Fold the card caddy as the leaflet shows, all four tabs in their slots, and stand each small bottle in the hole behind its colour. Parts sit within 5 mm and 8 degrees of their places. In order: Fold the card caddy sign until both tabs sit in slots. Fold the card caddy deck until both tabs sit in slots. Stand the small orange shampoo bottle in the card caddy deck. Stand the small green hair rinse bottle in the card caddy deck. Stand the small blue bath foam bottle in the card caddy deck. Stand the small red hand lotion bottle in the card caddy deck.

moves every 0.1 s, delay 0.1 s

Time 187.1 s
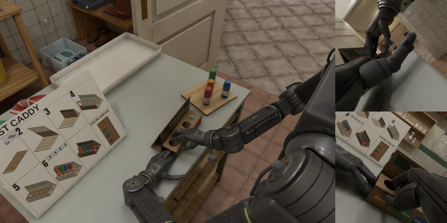C546 R517693396460591509426462555036t515540601i518588605m503590605r489591602l477587586e617652419 L503709384528583548457555429035t593454546i517406602m503405603r489406601l472423591e517652295

Li504503501m505511503
Rt499491503i500501500m500499500l499500500 Li503504502m503510504
Rt499489502m500499500l499500500 Li501502501m502509504
Rt499486502l500501500 Li499500500m499509504
Rt499488501i500499500m500500501 Li497501500m498510503
Rt498487500i500499500 Li495501500m497511502
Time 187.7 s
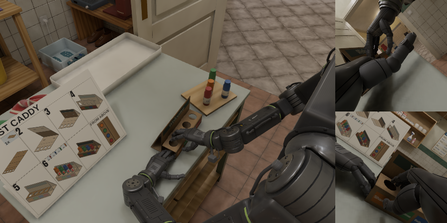C546 R517693396460591509426462555045t514531603i518588604m504590605r489591602l476586587e617652419 L503708384528583548457556429034t593454546i520408603m505406606r489406601l472423591e517652295

Rt498486500m500499500 Li495500500m497511501
Rt498489500m500499500 Li497498499m498510501
Rt499493500 Li500498499m500509500
Li503500500m502509501
Rt500498500 Li504501501m504510501
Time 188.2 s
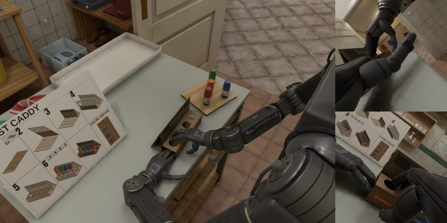C546 R517693396460591508426462555063t511513603i518587604m504590605r489591602l476587586e617652419 L503709384528583548456556429034t593454546i515407602m501407605r489406601l472423591e517652295

Li506501501m504510502
Li506501500m504511503
Rt500500501 Li505502501
Li502501500m501511504
Rt500500501 Li498499500m499511503
Rt499498500i500496501 Li495499499m498511503
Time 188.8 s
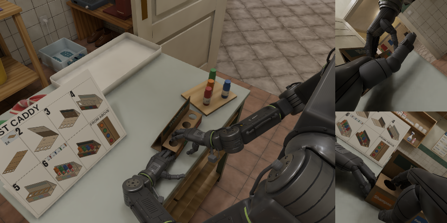C546 R517693396460591509426462555065t511511604i518587604m504590605r489591602l476587586e617652419 L503708384528583548457556429033t593454546i522408603m505407605r489406601l472423591e517652295

Ri501491502 Li492497498m497512502
Ri501491502 Li492496498m498512501
Rt500499500i500491501 Li495495497m499511501
Ri500491501 Li501499500m500510501
Ri500491500 Li505502502m502511501
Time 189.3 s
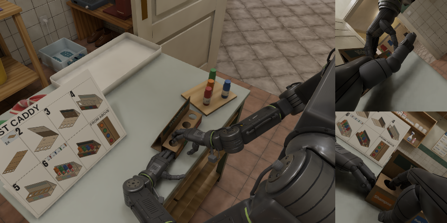C546 R517693396460591508426462555062t510509604i518577607m504591605r489591602l476587586e617652419 L503709384528583548457556429035t593454546i512405601m502407605r489406601l472423591e517652295

Ri500492500 Li505504502m503511502
Rt500501500i500494500 Lm503512502
Ri500495499 Li502502501m503512503
Rt500502500 Li503501500
Ri500498499 Li503500500m501511503
